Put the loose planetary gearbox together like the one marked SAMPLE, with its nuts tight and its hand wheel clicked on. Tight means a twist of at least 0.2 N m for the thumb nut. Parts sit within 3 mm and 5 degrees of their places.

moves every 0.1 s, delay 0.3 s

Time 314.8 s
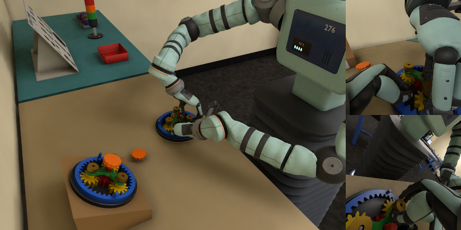C537 R516641438499600500598501481023t513521605i518558606m504556605e515588507 L507650431493573568600501509000t514470604i513452605m505463563e595618362

R500499501501515500500t501512497i500493498m500498499 Lt491504500
R500499502500536500500t501513496i500491497m500497499 Li498493501
R500499501500547500500t501514496i499491498m500496499
R500499501500551500500t503514496 Lt491504500
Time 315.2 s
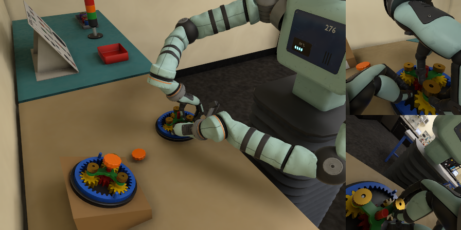C537 R516640437499600500600501505021t512522604i518556605m504554605e513586501 L507650431494572569600501509000t514469605i513452606m505463563e595618362

R501499501500553500500
R501499501499553500500t505514496
R501499501499552501500
R501499501499550501500e516500530
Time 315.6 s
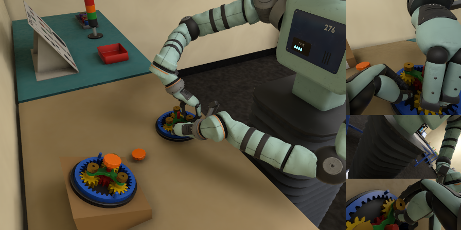C537 R515640437499600501582502443019t510523604i517555605m504553604e517588513 L507650431494573569600500509000t514469605i513452605m505463563e595618361

R501499501499548500500 Lt491505500
R501499500499545500500
R502500500499542500500e513516508
R502500500500543500500
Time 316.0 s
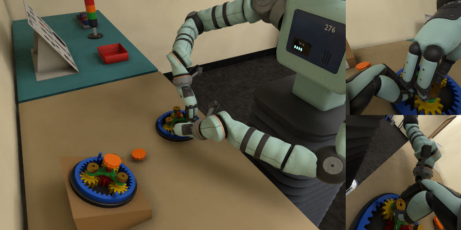C537 R515640438499600502509502400019t511523604i517555606m503553605e525588531 L507650431494573569600500509000t514469605i513452605m505463563e595618361

R501499499500542500500t503509498i500494498m500498499
R501499499499534501500t501502500i500498500m500499500 Lt491504500
R501499499499518501500t500499500i500501500m500501500
R502499499500488500500t501499500i500502500
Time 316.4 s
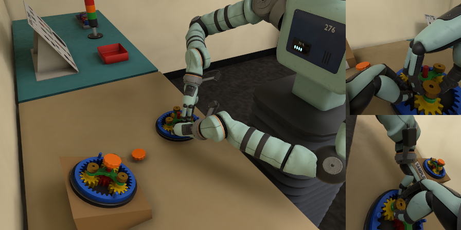C537 R515640438501600502454502411019t511523604i517555606m503554605e529594533 L507650431494573568600500509000t514470604i513452605m505463563e595618361

R502500500501465500500t501498500i500502500m500502500
R500500501500458500500t501498500i500503500m500502500e489473507
R499499500500458499500t501494500i500507500m500507500
R499498500500458499500t501495500i500505500m500507500
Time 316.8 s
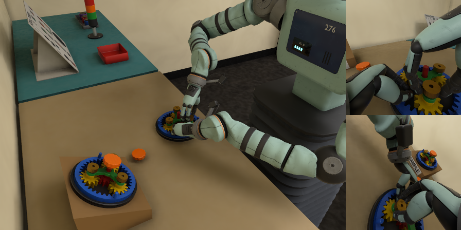C537 R516640438500600502450501413023t510521604i517557606m503556605e530598531 L507650431493573568600501509000t514470604i513452605m505463563e595618361

R499499501500457499500e488490488
R499499500500453499500t501499500m500502500
R500499499500449499500 Lt491503500
R500499499500448499500
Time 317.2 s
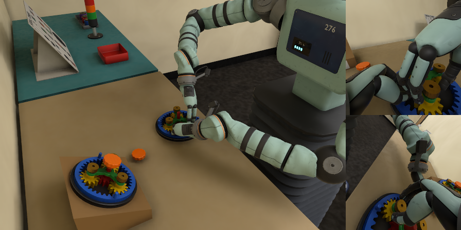C537 R516641438499600502520502402035t512516604i517563606m503563605e523586530 L507650431493573568600501509000t514470604i513452605m505463563e595618362

R499498499500448499500t500504500i500495500m500496500
R500499499500448499500t500510500i500494500m500491500
R500499500501448499500t500510500i500494499m500490500
R500499500501448500500t500501500i500493500m500495500
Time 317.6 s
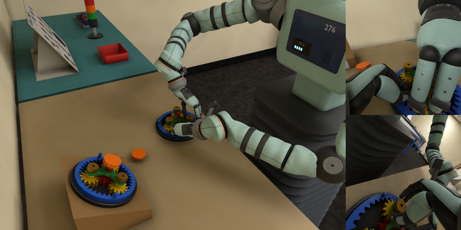C537 R516641438499600501577501437035t512516604i517563606m503563605e519587520 L507650431493573568600501509000t514470604i513452605m505463563e595618362

R500498500501457500500t500501500i500498500m501500500
R500498500501485500500t500506498i500496499m500500499
R500499500500514501500t501512497i500493498m500498499
R500499501500536501500i500493498m500498499
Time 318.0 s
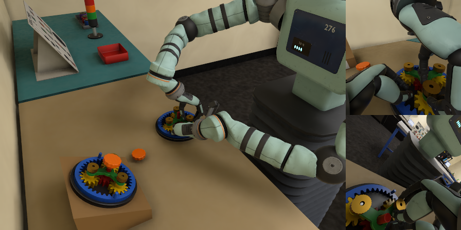C537 R516640438500600500599500514023t513520605i517556606m503555605e513584499 L507650431493573569600501509000t514470604i513452605m505463563e595618362

R500499502500548500500t500505499i500496499m500501500
R500500501500552500500t502506499m500501500
R500499500500552500500t503507499i499496499m500499500 Lt491502500
R501499500499552500500t504509498i499494498
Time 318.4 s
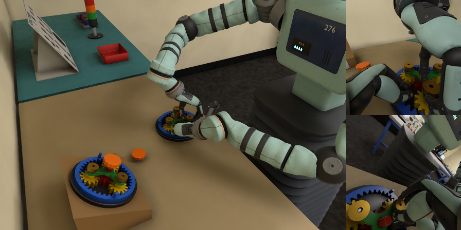C537 R516640437499600500598501479020t511522604i518555605m503554604e514585505 L507650431493572569600501509000t514470604i513452605m505463563e595618362

R500499500499552500500t504510497
R501499500499550500500t504512497i500493498m500499499
R501499500499548500500t504512497i500492498m500498499e513501523
R501499500499545500500
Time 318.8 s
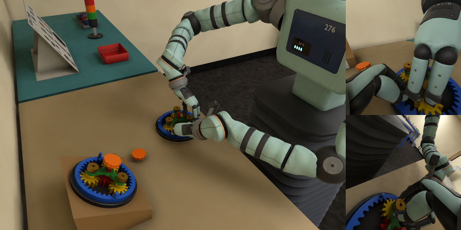C537 R515640437499600502545502411020t511522604i517555605m503554605e521586526 L507650431493573569600501509000t514470604i513452605m505463563e595618361

R501499500499542500500t504513497i499491498m500497500
R502499499500543500500e513525501
R502499499500542501500t503509498i500494498m500498499
R501498499499534501500t501502499i500499499m500500499
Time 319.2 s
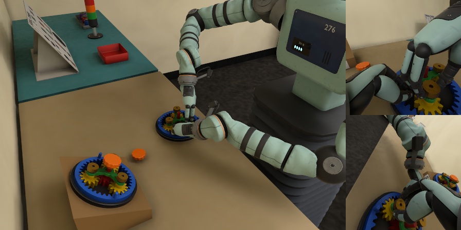C537 R515640438500600502478502403019t511523604i518555605m503554604e526588533 L507650431494573569600500509000t514470604i513452605m505463563e595618361

R501498499500524501500t501499500i501501500m500501500
R501498499500512501500t501498500i500501500m500501500
R500499500t501498500i500502500m500502500
Rt501498500i500503500m500502499
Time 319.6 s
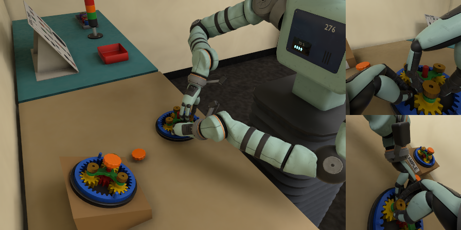C537 R515640438501600501433501426022t510522604i518556605m503555605e530598530 L507650431494573568600500509000t514470604i513452605m505463563e595618361

Rt501495500i500506500m500506500
hold
Rt501497500m500505501
R500500500501485500500
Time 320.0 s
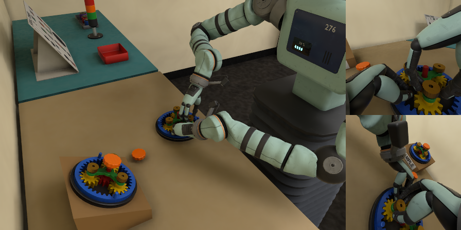C537 R515640438500600501431501428028t511519604i518560605m503558604e530599529 L507650431493573568600501509000t514469604i513451605m505463563e595618362

R500501500501466499500
R499501500500458499500
R498500500499458499500
R498499500499459499500
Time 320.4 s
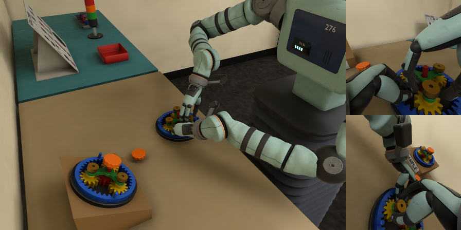C537 R516641438500600502451502413035t512516604i518563605m503563605e528594532 L507650431493573569600501509000t514469604i513451605m505463563e595618362

R499499500499460499500e489486492 Li498494502
R499499500500457499500
R499499500500452499500
R499499500500449499500
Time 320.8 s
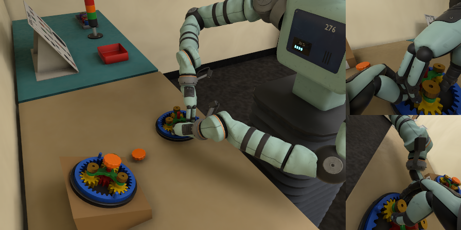C537 R516641438499600501511502401035t512516604i518563605m503563605e523584531 L507650431493573568600501509000t514469604i513452606m505463563e595618362

R499499500500447499500t500501500i500498500m500498500
R499498499500447499500t500507500i500493500m500492500
R500499499500447499500t500506500i500494500m500494500 Li498492501
R500499500500446499500i500497499m501499499 Li498492500
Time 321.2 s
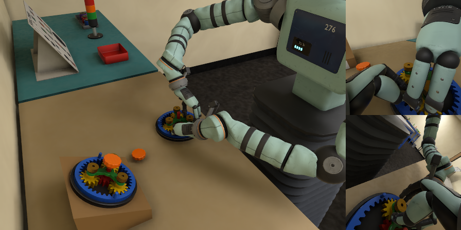C537 R516641438499600501570501429035t512516604i518563605m503563605e519584522 L507650431493573568600501509000t514470605i513452606m505463563e595618362

R499499500501449500500t500509499i500495499m501499499
Rt500513497i500494498m500497499
R500499499501503500500
R501499500500529500500t499512497i499492498m500496499
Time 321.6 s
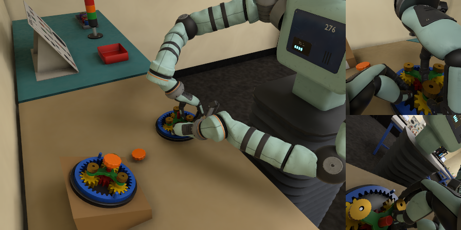C537 R516641438500600499600500501024t514521604i518557605m503558605e513584504 L507650431493573569600501509000t514469604i513451605m505463563e595618362

R501499501500546500500
R501499501500553500500t501512497 Li498495501
R500499501500554500500
R500499500500554500500t504513497
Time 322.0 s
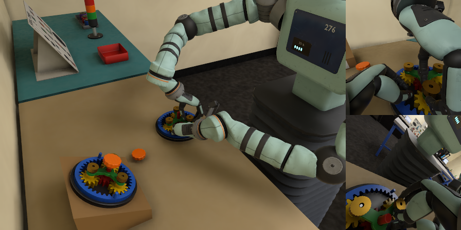C537 R516641437499600500599501486020t512523604i518555605m503554604e513584503 L507650431494573569600500509000t514469604i513451605m505463563e595618361

R500499500499554500500
R500499500499552501500 Li499496502
R500499500499548500500e512498524 Lt491504500
R501499500499544500500
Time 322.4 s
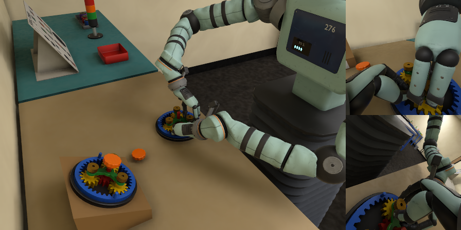C537 R515641438499600502558502418019t511523604i517555605m504554604e518584521 L507650431494573569600500509000t514469604i513450605m505463563e595618361

R501499500499542500500 Li498495501
R501499500499542500500
R501499500500542501500t504510497i500493498
R501499500499537501500t502504499i500497499m500499500e511529493
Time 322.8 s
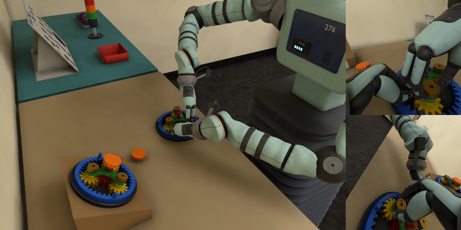C537 R515641438500600502482502402019t512523604i517556605m504555604e524585532 L507650431493573569600501509000t514470604i513452606m505463563e595618361

R500498499499527501500t500499500i500499500m500499500
R500498500500501501500t500499500i500501500m500501500 Lt490502500
R500499500500472500500t500498500i500502500m500502500
R500499500500459500500t500498500i500502500m500503500
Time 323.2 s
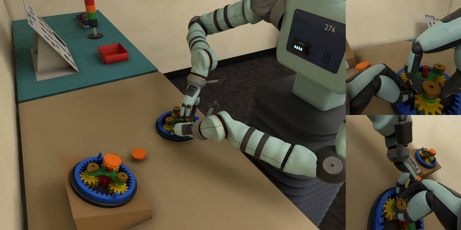C537 R515641438501600501435501424021t511522604i518557605m503555605e528595530 L507650431493573569600501509000t514470604i513452606m505463563e595618361

R499498500500459500500t500495500i500504500m500505500
R498499500500460499500t501495500i500504500m500506500 Lt491503500
R498499499499460499500m500504500e489487490
R499499499499456499500i500502500
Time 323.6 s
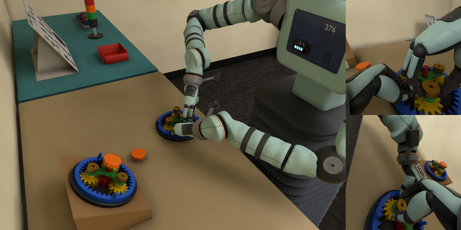C537 R515641438499600502481502402027t511520604i518559605m503559605e524585532 L507650431493573568600501509000t514469605i513451606m505463563e595618361

R499500500500452499500
R500499500500449499500t500499500
R501498499500447499500t500502500i500499500
R501498499500447499500t500508500i500494500m500494500
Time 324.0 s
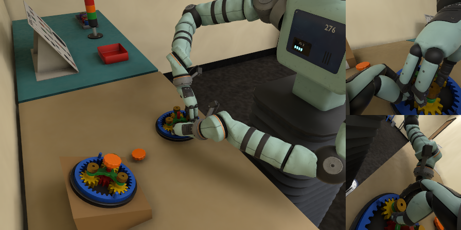C537 R515641438499600501546502411034t512516604i518563605m503563605e519582526 L507650431493573568600501509000t514469605i513451606m505463563e595618361

R500498500501447499500t500506500m500494500 Li499496501
R500499501501446500500t501504499i500498500m500499500
R500499500501448500500t501508498i500496499m500499500
R499499499501473500500t501512497i500494499m500499500
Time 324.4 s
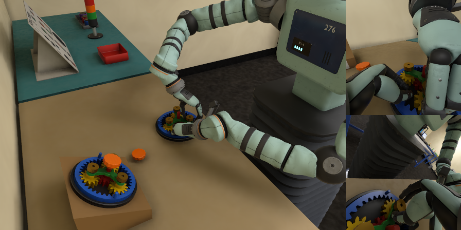C537 R516641438499600499596500471025t513521604i518558605m503558605e514583509 L507650431493573569600501509000t514469605i513451606m505463563e595618361

R499499499501504500500m500498499
R501498500501529500500t499511497i500493498m500497499
R501499500500545500500t499511497m500497499
R501499500500552500500i499493498
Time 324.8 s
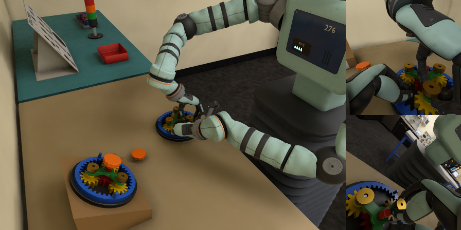C537 R515641438500600500600500509021t515524604i518556605m503557604e512582500 L507650431494572569600500509000t514470605i513452606m505463563e595618362

R500499499500554500500t501512497 Li498496500
R500499499500554501500
R500499499500553501500t502512497
R499500499499551500500
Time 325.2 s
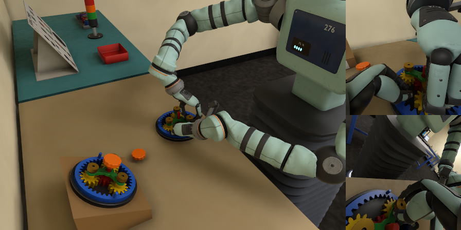C537 R515641438499600501579501439019t513523604i518555605m503555604e516583517 L507650431494573568600500509000t514470605i513452606m505463563e595618361

R499500500499547500500
R500499499499543500500
R500499499499541500500 Lt491504500
R500499499500542500500
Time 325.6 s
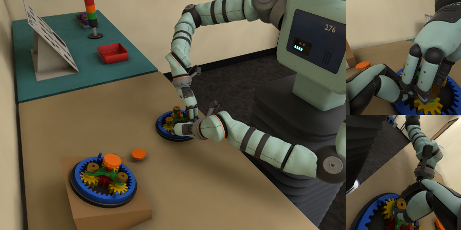C537 R515641438500600502514502401019t514524604i518556605m503555604e521580530 L507650431494573568600500509000t514469604i513450605m505463563e595618361

R499500499500542501500t502510498i499494499e511530497 Li499498501
R498499499499537501500t501504499i500498499m500499500
R498499499500529501500t501500500i500501500m500501500
R499500499501517501500t500499500 Lt491504500
